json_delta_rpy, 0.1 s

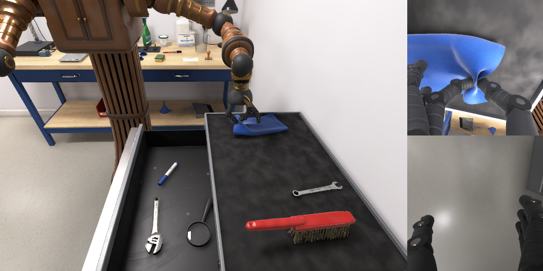R 699 -237 315, 0 0 -100, 0 100 0, 126, tips 0 -75 145, 23 74 147, 0 74 147, -23 74 147. L 422 624 205, 0 8 -100, 13 -99 -8, 3, tips 0 12 143, 23 -78 145, 0 -8 143, -23 -78 145. Camera 1132 426 708, -77 6 -63, 6 100 2

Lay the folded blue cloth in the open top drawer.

{"left": {"position": {"x": 3.1, "y": -10.6, "z": 7.0}, "rotation": {"roll": 0.4, "pitch": -0.1, "yaw": -3.0}, "grip": 0.00}}
